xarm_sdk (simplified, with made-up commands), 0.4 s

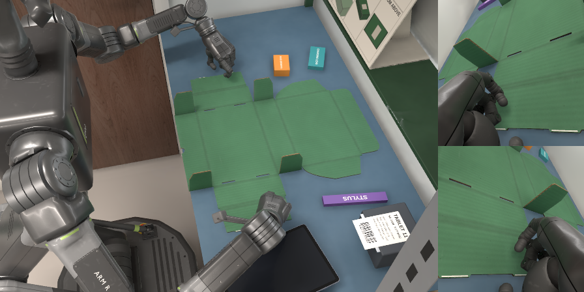R 451 -184 12, 5 10 -99, 47 87 11, 28, tips 16 17 106, 16 77 107, 6 44 74, -10 40 66, -22 39 59. L 449 378 12, 6 -10 -99, -48 87 -11, 27, tips 16 -18 106, 16 -76 108, 6 -44 74, -10 -40 66, -21 -39 59. Base. Camera 262 -725 1036, 9 62 -78, 98 -20 -4
right.set_servo_cartesian([450.6, -184.0, 12.5, 173.5, -0.2, 151.6])
right.set_gripper_position(246)
right.move_thumb(16.0, 17.4, 106.4)
right.move_index(16.3, 76.8, 107.2)
right.move_middle(6.0, 43.6, 74.5)
right.move_ring(-9.7, 40.5, 66.1)
right.move_little(-21.6, 39.0, 59.3)
left.set_servo_cartesian([448.9, 377.6, 12.0, -173.6, 0.1, -151.3])
left.set_gripper_position(241)
left.move_thumb(16.2, -17.8, 106.3)
left.move_index(16.1, -76.4, 107.7)
left.move_middle(6.3, -43.6, 74.3)
left.move_ring(-10.2, -40.1, 66.2)
left.move_little(-21.1, -39.4, 59.4)
base.move(0.0, 0.0, 0.0)

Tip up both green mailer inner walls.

right.set_servo_cartesian([449.7, -173.4, -2.9, 173.1, -0.3, 150.6])
right.move_thumb(15.9, 17.4, 106.4)
right.move_index(16.3, 76.9, 107.3)
right.move_ring(-9.7, 40.5, 66.2)
right.move_little(-21.3, 38.9, 59.8)
left.set_servo_cartesian([447.7, 366.4, -2.9, -173.0, 0.4, -150.2])
left.set_gripper_position(240)
left.move_thumb(16.1, -17.4, 106.0)
left.move_index(15.9, -76.5, 107.7)
left.move_middle(6.3, -43.3, 74.5)
left.move_ring(-10.3, -40.2, 66.3)
left.move_little(-21.5, -39.5, 59.3)
base.move(0.0, 0.1, 0.0)
